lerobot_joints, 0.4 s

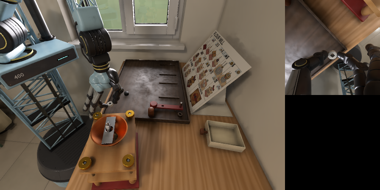R joints -45 32 -32 132 37 25 89, 510 131 921, 0 -2 -100, -29 -96 2, 24, tips 0 -24 176, 30 100 173, 0 23 178, -30 106 172. Torso joints 554. Camera 912 -141 1364, -46 60 -66, 81 59 -3
{"j1.pos": -45.0, "j2.pos": 31.8, "j3.pos": -32.2, "j4.pos": 132.0, "j5.pos": 37.4, "j6.pos": 25.4, "j7.pos": 89.2, "grip.pos": 15, "thumb_x.pos": 0.0, "thumb_y.pos": -24.4, "thumb_z.pos": 176.0, "index_x.pos": 30.3, "index_y.pos": 99.7, "index_z.pos": 173.4, "middle_x.pos": 0.0, "middle_y.pos": 22.5, "middle_z.pos": 178.1, "ring_x.pos": -30.3, "ring_y.pos": 105.8, "ring_z.pos": 171.7, "t1.pos": 553.6}

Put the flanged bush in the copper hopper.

{"j1.pos": -45.6, "j2.pos": 31.5, "j3.pos": -32.9, "j4.pos": 131.9, "j5.pos": 36.9, "j6.pos": 25.9, "j7.pos": 89.7, "grip.pos": 6, "thumb_x.pos": 0.0, "thumb_y.pos": -19.7, "thumb_z.pos": 174.8, "index_x.pos": 30.3, "index_y.pos": 99.8, "index_z.pos": 173.4, "middle_x.pos": 0.0, "middle_y.pos": 15.8, "middle_z.pos": 175.4, "ring_x.pos": -30.3, "ring_y.pos": 111.5, "ring_z.pos": 168.2, "t1.pos": 553.7}
